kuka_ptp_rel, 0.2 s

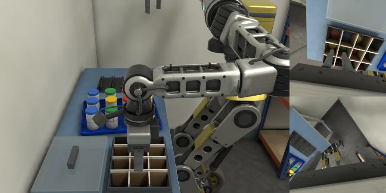R joints 110 73 -83 121 -71 110 -109, 331 -304 267, 0 0 -100, -34 -94 0, 110. L joints 106 107 -109 99 85 -86 2, 268 567 83, 1 0 -100, 16 -99 0, 26. Torso joints 382. Base. Camera 191 1054 533, 11 -87 -48, -99 -13 1

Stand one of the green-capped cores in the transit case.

R: PTP_REL {A1 0.28, A2 -0.22, A3 0.18, A4 -0.35, A5 0.29, A6 0.38, A7 0.02}
L: PTP_REL {A1 1.13, A2 -0.88, A3 2.74, A4 2.86, A5 0.57, A6 -3.95, A7 0.45}
L: GRIP(56.2)
SET_torso({t1 -2.9})
